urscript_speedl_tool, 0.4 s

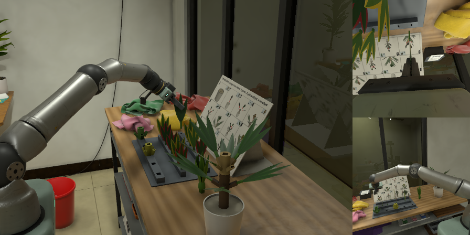R 10 544 1513, 68 71 20, -28 0 96, 2. Base. Camera 703, -1 37 93, 100 2 0

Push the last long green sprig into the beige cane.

speedl(in_tool([-0.096, -0.163, -0.130, 0.00, -0.03, 0.05]), a=5)
rq_move(254)
set_base([0.000, 0.000, 0.000])
